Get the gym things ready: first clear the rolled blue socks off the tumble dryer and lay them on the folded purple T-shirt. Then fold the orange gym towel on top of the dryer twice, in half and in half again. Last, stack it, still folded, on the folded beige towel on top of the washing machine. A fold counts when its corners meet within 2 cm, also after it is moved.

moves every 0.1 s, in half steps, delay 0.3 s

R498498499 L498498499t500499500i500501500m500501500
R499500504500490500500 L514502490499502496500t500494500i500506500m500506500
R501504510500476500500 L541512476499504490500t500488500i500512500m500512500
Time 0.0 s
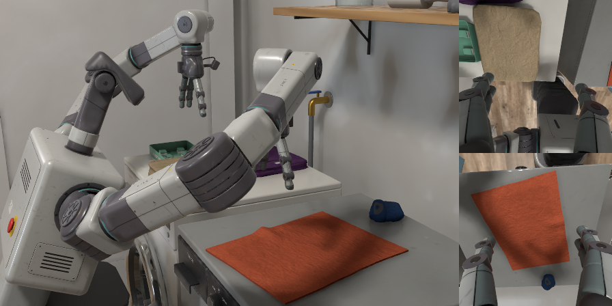C516 R521598550500600500461500592126t500425646i512574647m488574647e490570466 L472581654500600500539500408126t500575645i512426647m488426647e400565697

R502508516500464500500 L571522464499506482500t500488500i500512500m500512500
R504510522500456500500 L591530454498508478500t500490500i500510500m500510500
R504512524500450500500 L602532447497510474500t500499501i500502501m500502501e554502477
R504512524500448500500 L605532444496512472500t500488502i500510502m500510502e555502475
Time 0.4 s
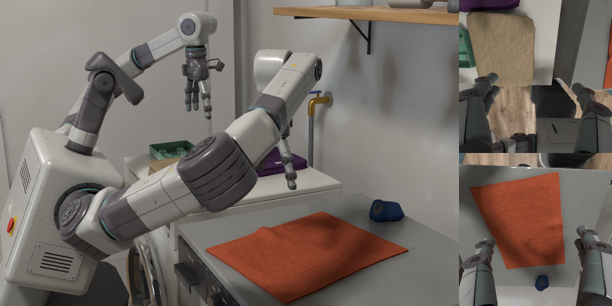C516 R521599552500600500451500587126t500425646i512574647m488574647e491570467 L479583651505600500537498407114t500566646i512435647m488435647e402565696

R502512524500448500500 L605532444498510471500t500502499i500501499m500501499
R502512524502446499500 L603532445498510471500t500500499i500501499m500501499
R504514524502446499500e515504523 L605536444498510471500t500498499i500501499m500501499
R505514526500446500500 L609536443500510471500t500482501i500513501m500513501
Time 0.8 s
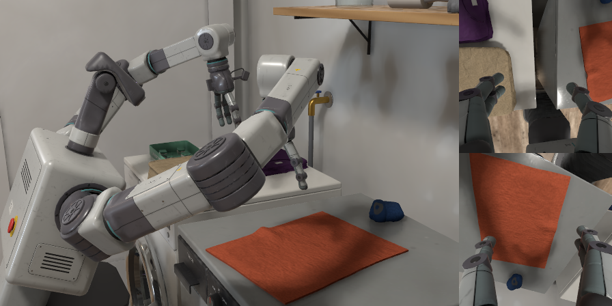C516 R523602557499600499422500563126t500425646i512574647m488574647e494571471 L502590639523597497528490405097t500557647i512444648m488444648e413565691

R503512526500446500500 L607534446500510471500t500500499i500499500m500499500
R503514526500446500500 L607534446500510471500t500505499
R503514526500446500500 L606534446500508471500i500492499m500492499e558518455
R502512524500446500500 L605534444502508470500
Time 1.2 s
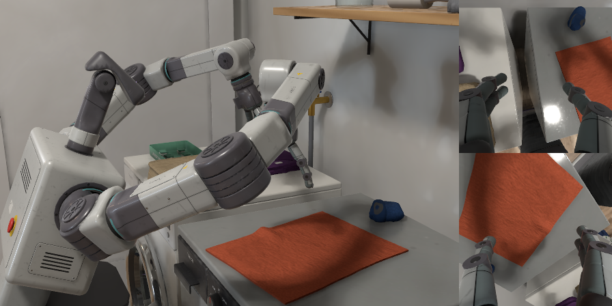C516 R524606562499600500404500526126t500425646i512574647m488574647e497572475 L526598627541591494519486403084t500550647i512449648m488449648e425567685

R502512524502446499500 L606534446502508470500
R504514524502448499500 L606534446503508472500
R504516524500450500500e511504524 L606534446503508472500
R502520522500454500500 L606534446502508470500
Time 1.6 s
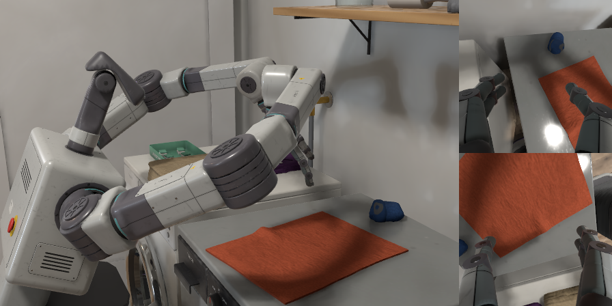C516 R526610568499600500402499481126t500425646i512574647m488574647e501574481 L553607614560580492508484402099t500559646i512442647m488442647e441572673

R501524520499460498500 L597540453503506472500
R502530516499470498500 L581548461504504476500
R499532511500482500500 L551550476502504483500
R497532505500492500500 L520548488
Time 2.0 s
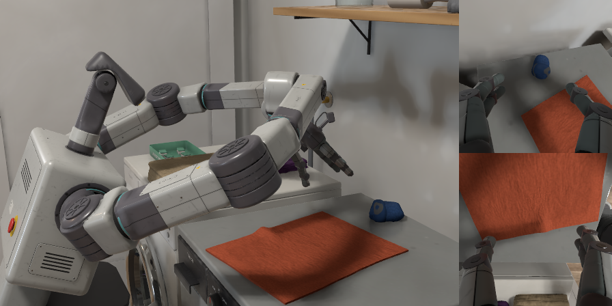C516 R527614573499600499413499451126t500425646i512574647m488574647e502575484 L574614603572569489500485401099t500559646i512442647m488442647e450579662

R496522501 L500530500
R494508502
hold
L496496501
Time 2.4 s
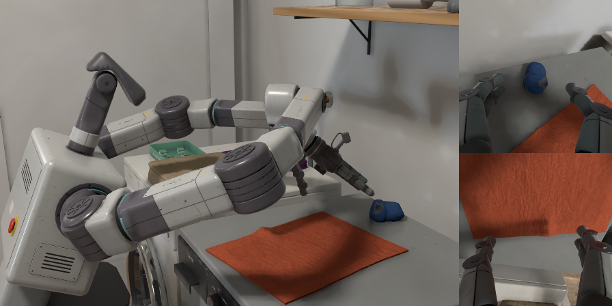C516 R528622574499600499419499441126t500425646i512574647m488574647e504579485 L583626598578562488496486401099t500559646i512442647m488442647e457587654

hold
hold
hold
R496494501 L494494502
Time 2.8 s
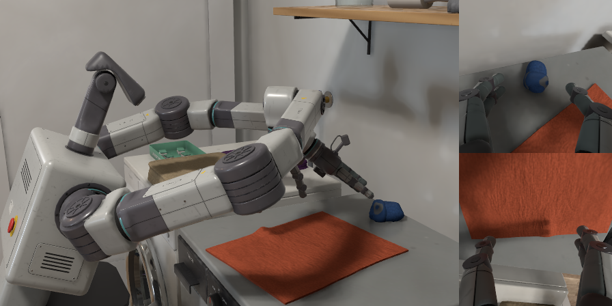C516 R527622574500600499419499441126t500425646i512574647m488574647e504579485 L583626598578562488496486401099t500559646i512442647m488442647e457587655

hold
R496494501 L495494504
hold
hold
R496514499 L508508498504500499500t500495500i500502500m500502500
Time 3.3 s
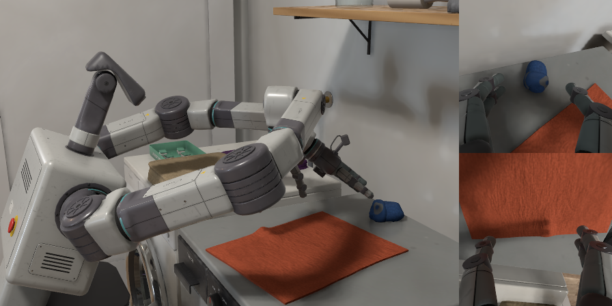C516 R527622575500600499419499441126t500425646i512574647m488574647e504579485 L583625599578562488496486401099t500559646i512442647m488442647e457587655

R494530500 L521518494506502498500t500492500i500505500m500505500
R495540497 L527526493506504498500t500493500
R496542499502502499500 L529528494506506498500t500498500i500505500m500505500
R494542500 L530526496506506498500i500505500m500505500
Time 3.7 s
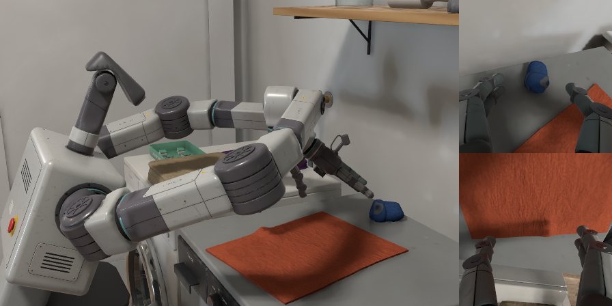C516 R527623575500600499419499441126t500425646i512574647m488574647e504579485 L584626599578562489496487401098t500558646i512442647m488442647e457587654

R491540498 L528526495506504498500t500501500i500505500m500505500
R493536498 L524524496506504498500t500498500i500505500m500505500
R494530500e502510501 L519518495t500497500i500505500m500505500
R496518501e504504505 L510510499501502498500t500496500i500505500m500505500
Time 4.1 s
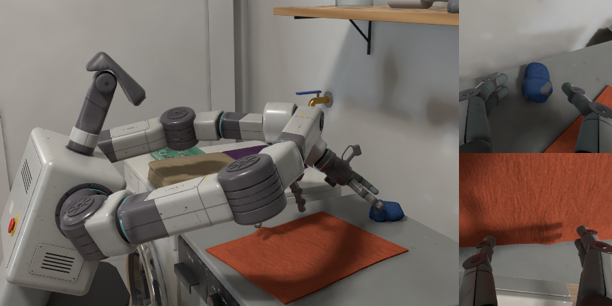C516 R526633574500600500419500442126t500425646i512574647m488574647e505583483 L591633597578562489492492401087t500552646i512448647m488448647e461594646

Lt500496500i500505500m500505500
L495496504i500505500m500505500
Lt500497500i500505500m500505500
Lt500497500i500505500m500505500
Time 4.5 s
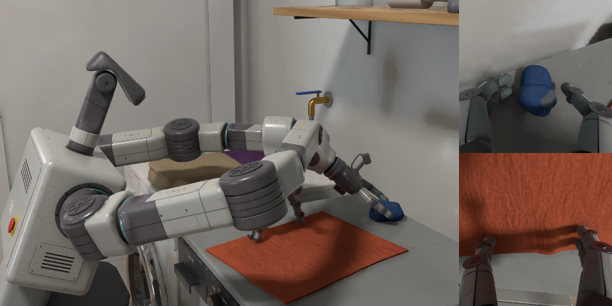C516 R526640574500600500418500442126t500425646i512574647m488574647e506585482 L596637596578562489490495401079t500550646i512454647m488454647e463600639

Lt500496500i500505500m500505500
Lt500496500i500505500m500505500
Lt500495500i500505500m500505500
Lt500495500i500505500m500505500
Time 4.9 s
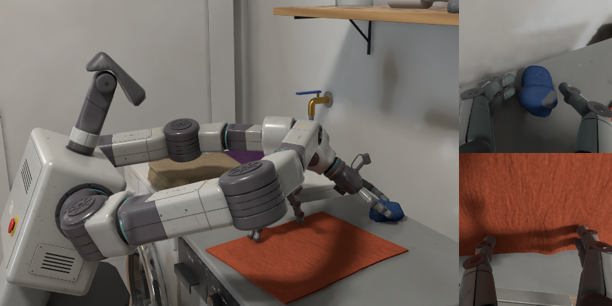C516 R526640574500600500419500442126t500425646i512574647m488574647e506585482 L596637596578561489490495401070t500547646i512460647m488460647e463600639

Lt500495500i500505500m500505500
R496500501 Lt500495500i500505500m500505500
R496502501 Lt500495500i500505500m500505500
R498502501 Lt500495500i500505500m500505500
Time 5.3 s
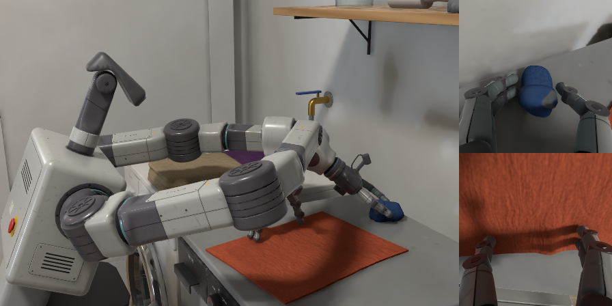C516 R526640574500600500419500442126t500425646i512574647m488574647e506585482 L596637596578561489490495401058t500541646i512466647m488466647e463600639

Lt500495500i500505500m500505500
Lt500500499i500505500m500500499
Lt500501500i500505500
Lt500498500i500501500m500502500
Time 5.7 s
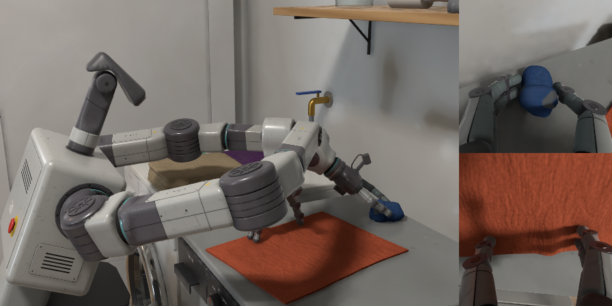C516 R526641574500600500419500442126t500425646i512574647m488574647e506585482 L596637596578561489490495401049t500536646i512471647m488470647e463600639

Lt500492499i500503499m500506499
Lt500487498i500505498m500508499
R496500501 Lt500487497i500508497m500509498
Li500508498m500510498
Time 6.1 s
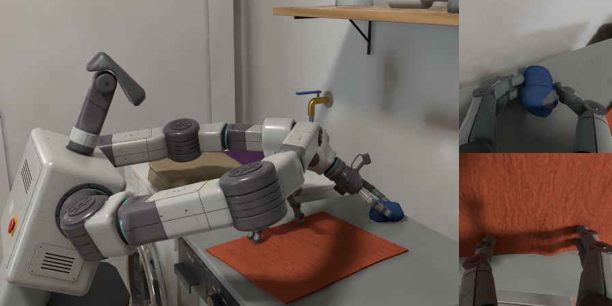C516 R526641574500600500419500442126t500425646i512574647m488574647e506585482 L596637596578561489490495401047t500537646i512474647m488470646e463600639

R498500501 Lt500489498i500508498
Li500508498
hold
hold
R498502501 L490470501
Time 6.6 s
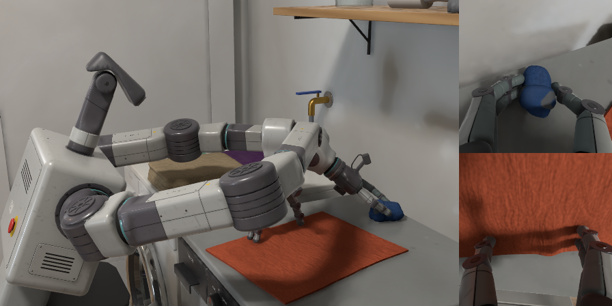C516 R526641574500600500419500442126t500425645i512574647m488574647e506585482 L596637596578561489490495401042t500533645i512475646m488472646e463600639

L484440502t500490498i500509498m500510498
L477412506
R496502499 L470404512
L459412540501494502500
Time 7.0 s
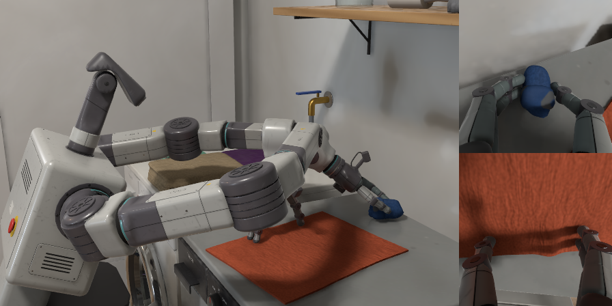C516 R526641574500600500419500442126t500425645i512574646m488574646e506585482 L595632596578561489490495401040t500531645i512476646m488473646e462597641

R498502501500502500500 L444430569499488504500
R498502507500506500500 L435460597499484504500e461452583
R495502514500510500500 L429482613500482506500
R495502520500516500500t500501501i500499501 L429494619500480506500
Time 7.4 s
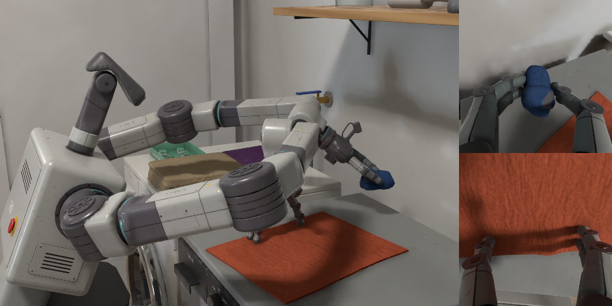C516 R526641574499600500418500442126t500424645i512575646m488575646e506585482 L587614604578562492494495400038t500531645i512477646m488475646e457585651

R494502522500518500500m500498501 L430498617499480504500
R496500522500520500500t500502501i500498501 L431498618501480504500
R494502524500522500500 L429496619501480504500t500489498m500508498
R494502524500520500500i500497501 L430498617501480504500
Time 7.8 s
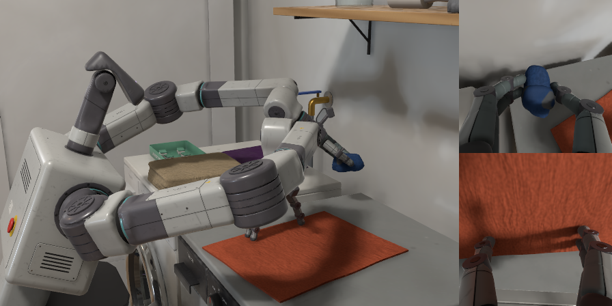C516 R525641576499600500414500450126t500424645i512575646m488575646e506585484 L574612626576564502507494400038t500531645i512477646m488475646e448578667

R494502522500520500500m500498501 L431496618501478502500e433492558
R495502520500516500500 L431496618501478502500
R495498514500512500500i500498500 L430496617501480502500
R496482509500508500500m500497501 L431498618500480500500
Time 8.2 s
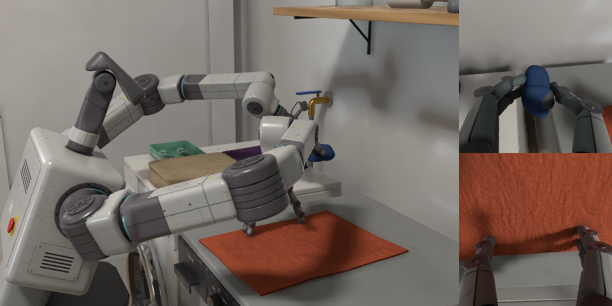C516 R524641582500600500406500465126t500425646i512574647m488575646e507584489 L558613656574566515524495403037t500530645i512477646m488475646e428574687

R497460503 L432496616502480499500e436510540
R498438499i500501500m500499500 L430496615502480499500e435512536
R498428499t500499500i500502500m500501500 L428494615501480498500e435516534
R498436501m500502499 L428496617503478497500e438518530
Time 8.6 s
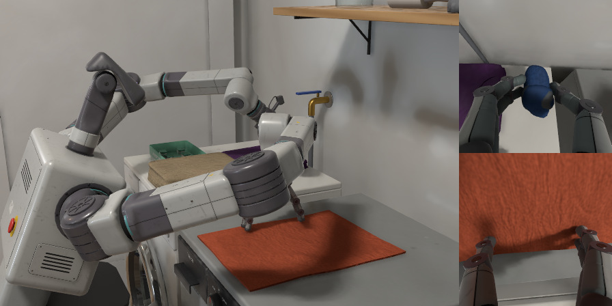C516 R524637584500600500405500470126t500426646i512572647m488572647e507582491 L543613682571566526539495408037t500530645i512477646m488475646e412576698

R498456499 L434498614503480495500e440520525
R499476498 L440506608501480496500
L449510595501482498500e460534519
L467524569501488498500e479538516
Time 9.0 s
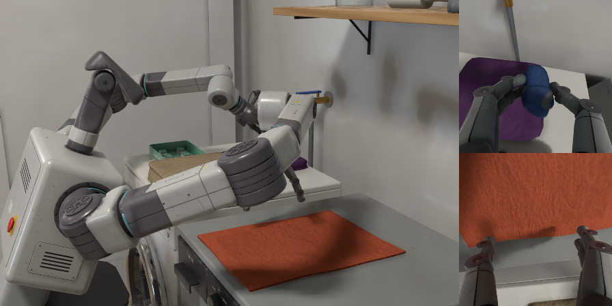C516 R524625584500600500404500470126t500425646i512574647m488573647e506578492 L528612708568563538552495415037t500530645i512477646m488475646e395579706

L487540543501494498500e499532511
L502548522502498499500
L507550511
L508548506
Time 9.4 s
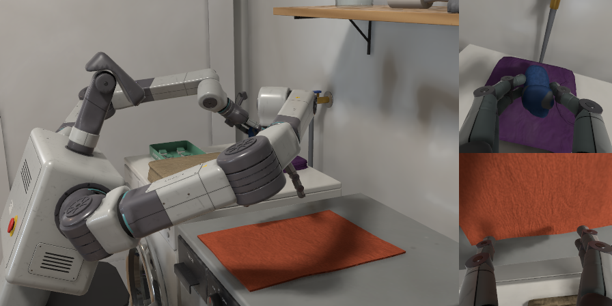C516 R524624584500600500404500470126t500425646i512574647m488574646e506578492 L521619724565562544560494420037t500530645i512477646m488475646e388587709

L507540504
L504522501
L501504498
hold
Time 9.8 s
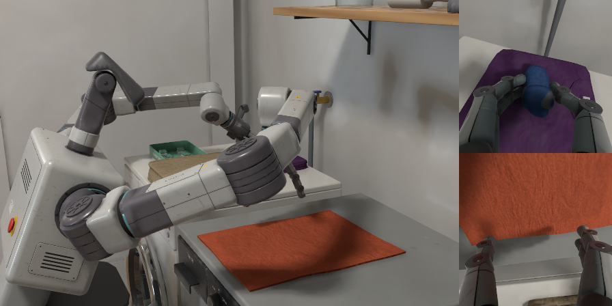C516 R524624584500600500404500470126t500425646i512574647m488574646e506577492 L522628727565562545560495420037t500530645i512477646m488475646e389589710

hold
hold
hold
R501498496 L499496496m500509498
R500498494 L500496494
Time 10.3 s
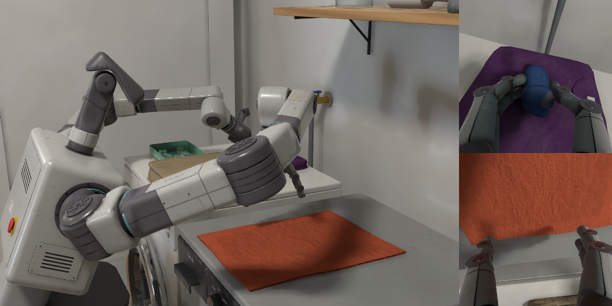C516 R524624584500600500404500470126t500425646i512574647m488574646e506577492 L523631727565561545560495420037t500530645i512477646m488475646e390590710

hold
hold
hold
R505500503500506500500t500505500i500495500m500495500 Lt500495499i500504499m500505499
R510500506500514500500t500511500i500489500m500489500 Lt500499500i500501500m500501500
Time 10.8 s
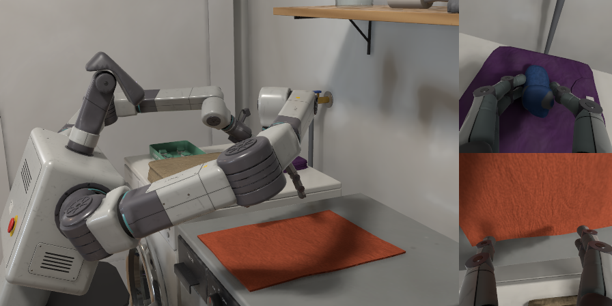C516 R524624584500600500404500470126t500425646i512574647m488574646e506578492 L523631726565561545560495420036t500530645i512477646m488475646e391590710

R512500505500518500500t500511499i500489499m500488500 Lt500501500i500499500m500499500
R514500505500518500500t500509499i500490499m500489500 Lt500501500i500498500m500498500
R517500508500520500500t500507499i500490499m500489499 Lt500502500i500498500m500498500
R517500510499522498500t500506500i500488500m500489500e502496524 L496492495t500502500i500497500m500498500
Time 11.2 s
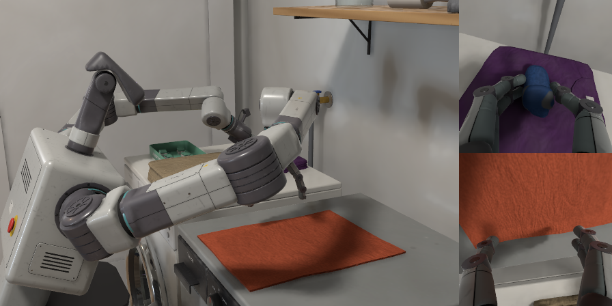C516 R526624585499600500402499479113t500434646i512564647m488564647e506577493 L523631726565561545560495420039t500531646i512477646m488474647e391590710

R517500510499524498500t500506500i500488500m500488500e501492527 L485474490t500508500i500489500m500490500
R519498509499524498500t500507500i500487500m500487500 L472452481t500512500i500485500m500487500
R519498509500524500500t500508500i500488500m500488500 L463436471t500509500
R519502509500524500500t500508500i500488500m500488500 L459434464t500504500
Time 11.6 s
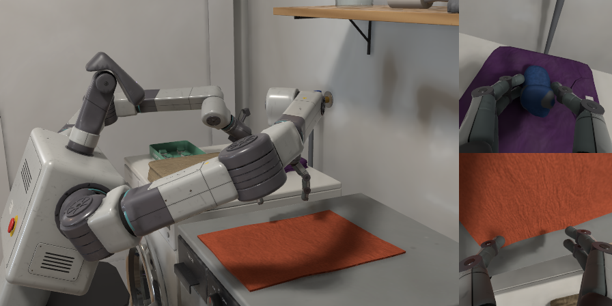C516 R530625587500600499400500492094t500441646i512553646m488553646e506577496 L523630726565562545560495420044t500534646i512474646m488472647e390590710

R519502509500524500500t500509500i500488500m500488500 L462440450499500504500
R519502509499524498500t500509500i500494500m500495500 L462448430496500509500t500499500
R519500509499524498500t500509500i500495500m500495500 L466464399492504517500i500499500
R519500509499526498500t500509500i500496500m500496500 L469480372489506522500
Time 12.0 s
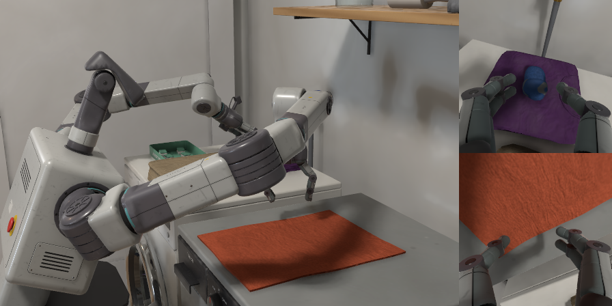C516 R534626590500600499401500511071t500450646i512539646m488538647e506576500 L515617720565561545560495420066t500543646i512460646m488460647e384588710

R522500511500526500500t500511500 L473490356488506526500
R521500509500524500500t500507499i500494499m500494499 L475494355487506526500
R519500509499524498500t500501500i500499500m500499500 L474494354485506527500
R517500510499524498500t500501500m500499500 L474494354487506526500
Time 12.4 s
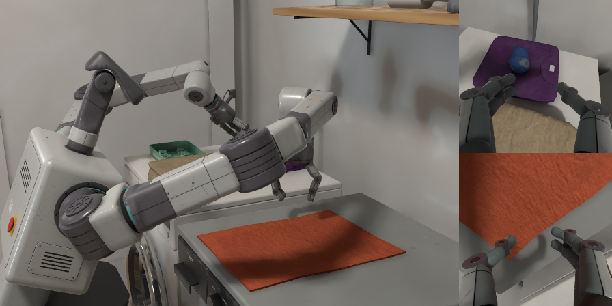C516 R539626592500600498404501530054t500461646i512532647m488532647e507576504 L508612697558572539558498418066t500542646i512460646m488459647e386584709

R517500510501524498500t500512498i500493499m500493499 L475496355486508525500e572458460
R520500511501524498500t500502500i500501500m500501500 L474498352484508525500
R520502511499524498500t500501500 L474496354484508525500
R517502510500524500500t500496501 L476496359484508525500
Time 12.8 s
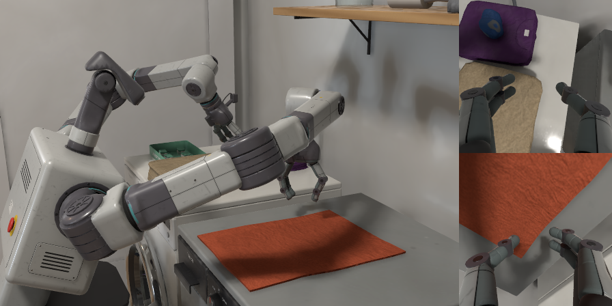C516 R543627595500600498411501546047t500466646i512530646m488529646e507576508 L502611665544585529554501416066t500542646i512459646m488459647e398576703

R519500509500526500500 L475496355484508525500e581478440
R520498511499524498500 L475496357484508523500e576480436
R518498512499524498500 L475496357484508523500e575488434
R517500510499524498500 L474498360484508523500e577498431
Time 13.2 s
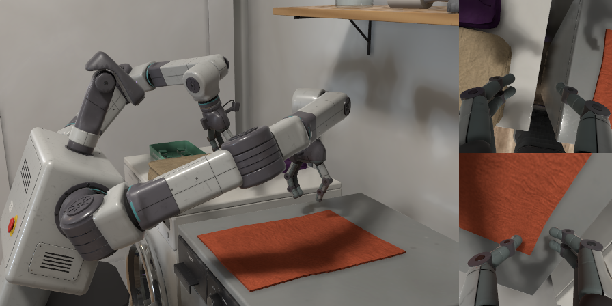C516 R548628598500600498422502562044t500469645i512530646m488530646e507577513 L496612633528595516549501413066t500542646i512459646m488459647e414568693

R519500509499524498500 L475502364483508521500e570504431
R518502512499524498500 L475510370485508521500e564510433
R518502512499524498500 L479524394489504513500e553514444
R516498512501524498500 L483536415491502506500e544518455
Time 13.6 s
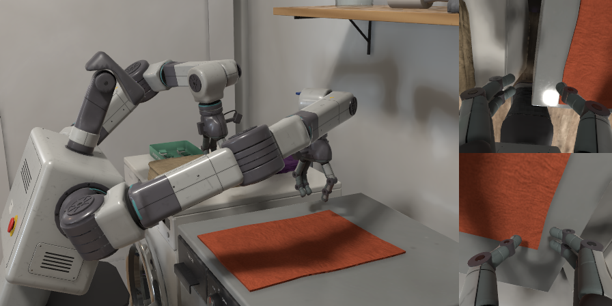C516 R553628600501600497435503576044t500468646i512530646m488530646e507578518 L491611601511599504544499410066t500542646i512459646m488459647e430564678

R511496509501520498500 L482548434e533518468
R508500508499516498500 L482558443e531520469
R510498508499514498500 L486550456e524516475
R510500506500514500500 L489540466
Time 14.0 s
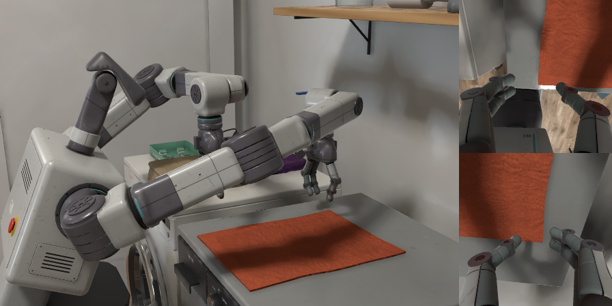C516 R557629603501600497451503587045t500468646i512530646m488530646e507579525 L486620577502600497541496409066t500542646i512459646m488459647e443566663

R504496505 L493522481
R498500501
R498498501499500498500
hold
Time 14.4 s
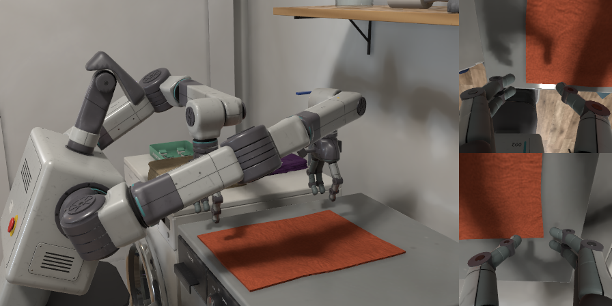C516 R560629604501600497459504591045t500468646i512530646m488530646e506580528 L484629570502600496541496409066t500542646i512459646m488459647e446568659

R496496499
hold
hold
L497498503
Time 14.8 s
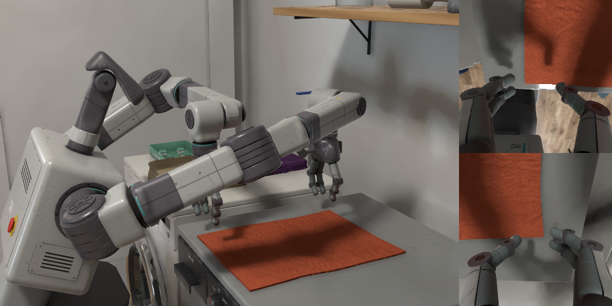C516 R560629604502600496459504591045t500468646i512530646m488530646e506580528 L484629570502600496541496409066t500542646i512459646m488459647e446568659

hold
hold
hold
R498512499500502500500 L498512499t500494500i500505500m500506500
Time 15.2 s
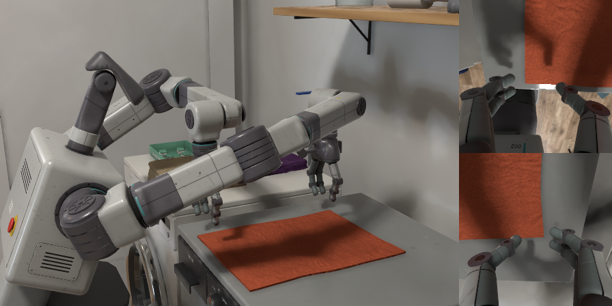C516 R560629604502600496459504591045t500468646i512530646m488530646e506580528 L484629570502600496541496409066t500542646i512459646m488459647e446568659

R498528499 L498528499500502500500t500489500m500510500
R499538496 L498536501501502502500t500495500i500505500m500505500
R499536496 L498536501t500495500i500505500m500505500
R497532497 L496534499t500497500i500505500m500503500
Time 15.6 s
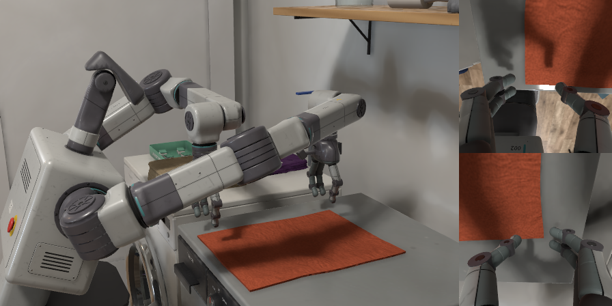C516 R560632604501600496460504591045t500468646i512530646m488530646e506580528 L484631570502600496541496409061t500540646i512461646m488462647e446569659

R498528499500502500500 L496530499500502500500i500505500
R498516499 L496516501t500493499i500504500m500505499
Lt500499500i500502500m500501500
L498498501
